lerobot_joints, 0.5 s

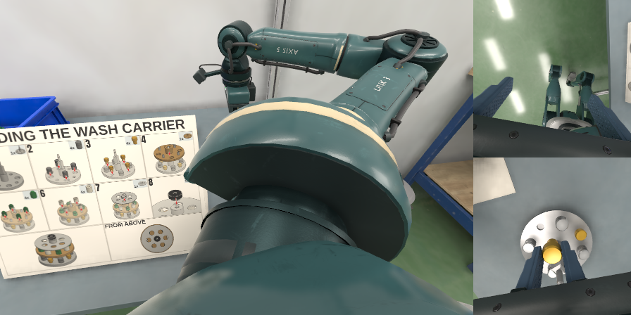R joints 77 123 -73 119 -81 92 -27, 204 -534 161, 0 -1 -100, 43 -90 1, 27. L joints 157 43 -121 99 138 -103 48, 353 220 407, 0 0 -100, 0 -100 0, 110. Torso joints 321. Base. Head -72 42. Camera 55 -80 475, 23 -71 -67, -95 -31 0
{"right_j1.pos": 77.1, "right_j2.pos": 122.6, "right_j3.pos": -72.8, "right_j4.pos": 119.2, "right_j5.pos": -81.5, "right_j6.pos": 91.8, "right_j7.pos": -27.4, "right_grip.pos": 24, "left_j1.pos": 157.4, "left_j2.pos": 42.9, "left_j3.pos": -121.1, "left_j4.pos": 99.1, "left_j5.pos": 137.9, "left_j6.pos": -103.2, "left_j7.pos": 48.4, "left_grip.pos": 100, "t1.pos": 320.8, "forward.pos": 0.0, "left.pos": 0.0, "turn_left.pos": 0.0, "pan.pos": -72.0, "tilt.pos": 42.0}

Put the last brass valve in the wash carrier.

{"right_j1.pos": 76.3, "right_j2.pos": 125.2, "right_j3.pos": -91.9, "right_j4.pos": 127.9, "right_j5.pos": -92.5, "right_j6.pos": 74.1, "right_j7.pos": -29.7, "right_grip.pos": 0, "left_j1.pos": 157.4, "left_j2.pos": 42.9, "left_j3.pos": -121.1, "left_j4.pos": 99.1, "left_j5.pos": 137.9, "left_j6.pos": -103.2, "left_j7.pos": 48.4, "left_grip.pos": 100, "t1.pos": 320.8, "forward.pos": -0.1, "left.pos": 0.0, "turn_left.pos": 0.0, "pan.pos": -71.9, "tilt.pos": 42.0}
